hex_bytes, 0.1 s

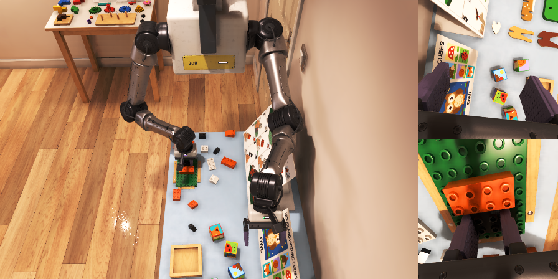R -130 1259 906, 0 100 0, -100 0 -1, 30. L 141 978 416, 0 82 -57, -100 0 0, 94. Base. Camera 1285, -2 77 64, 100 2 0

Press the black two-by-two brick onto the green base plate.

8008007F3800800800874800800800800800800000800800800
